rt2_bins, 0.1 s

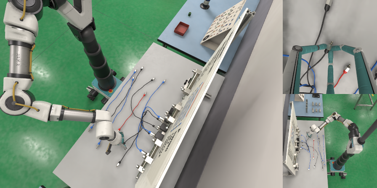R 578 -392 24, 25 3 -97, -96 15 -24, 8, tips 0 -16 199, 5 6 196, -5 6 196. Base. Camera 709 -396 1038, -22 33 -92, 81 59 2

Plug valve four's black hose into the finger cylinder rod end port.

0 127 127 128 123 127 141 255 128 128 128 128 128 128 128 128 128 128 128 128
